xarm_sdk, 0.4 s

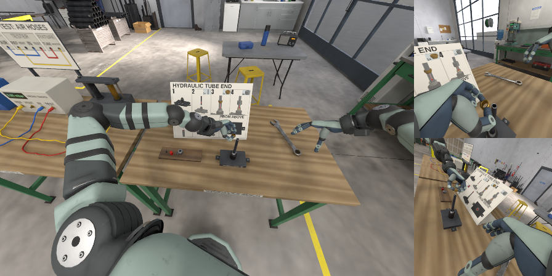R 594 -162 201, -34 24 -91, 57 82 0, 81, tips 13 -10 103, 18 89 104, 3 89 105, -11 90 102. L 527 95 168, 0 -73 -68, -100 0 0, 7, tips 14 -25 90, 15 -51 91, 5 -38 54, -8 -35 48. Base. Head 25 49. Camera 126 34 613, 59 28 -76, 43 -90 0
right.set_servo_cartesian([593.5, -162.3, 200.6, 179.8, -24.8, 145.3])
right.set_gripper_position(850)
right.move_thumb(12.5, -10.3, 103.3)
right.move_index(17.7, 89.0, 104.3)
right.move_middle(3.3, 89.5, 105.3)
right.move_ring(-10.5, 89.9, 102.2)
left.set_servo_cartesian([527.1, 95.3, 168.3, 179.9, -47.0, -89.7])
left.set_gripper_position(75)
left.move_thumb(14.4, -24.9, 90.3)
left.move_index(15.3, -51.3, 91.3)
left.move_middle(5.4, -37.9, 54.0)
left.move_ring(-8.4, -34.9, 48.4)
base.move(0.0, 0.0, 0.0)
head.move(25.3, 49.2)

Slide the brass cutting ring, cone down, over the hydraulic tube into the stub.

right.set_servo_cartesian([593.6, -162.4, 200.5, 179.9, -24.8, 145.3])
left.set_servo_cartesian([526.8, 82.4, 162.7, 171.6, -52.0, -84.3])
left.set_gripper_position(0)
left.move_thumb(14.5, -28.1, 89.1)
left.move_index(15.9, -47.9, 90.2)
left.move_middle(5.4, -37.9, 53.9)
left.move_ring(-8.4, -34.9, 48.3)
base.move(0.0, 0.1, 0.0)
